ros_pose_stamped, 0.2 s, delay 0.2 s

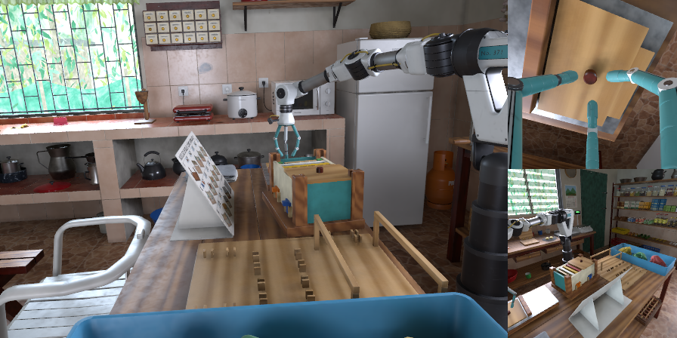R 221 -881 88, 0 0 -100, -51 -86 0, 45, tips 0 -29 200, 25 14 199, -25 15 199. Base. Camera 1018 672 496, -36 -90 -26, -92 38 -4
pose: {position: {x: 0.2211, y: -0.8814, z: 0.0879}, orientation: {x: 0.964, y: -0.265, z: -0.002, w: 0.002}}
gripper: {position: 0.0449}
thumb: {thumb_x: 0.0000, thumb_y: -0.0291, thumb_z: 0.1999}
index: {index_x: 0.0247, index_y: 0.0142, index_z: 0.1990}
middle: {middle_x: -0.0250, middle_y: 0.0146, middle_z: 0.1994}
base: {forward: 0.0000, left: 0.0000, turn_left: 0.000}

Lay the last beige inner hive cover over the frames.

pose: {position: {x: 0.2229, y: -0.8769, z: 0.0528}, orientation: {x: 0.965, y: -0.264, z: 0.002, w: 0.002}}
index: {index_x: 0.0249, index_y: 0.0144, index_z: 0.1990}
middle: {middle_x: -0.0245, middle_y: 0.0139, middle_z: 0.1996}
base: {forward: 0.0000, left: 0.0001, turn_left: 0.000}
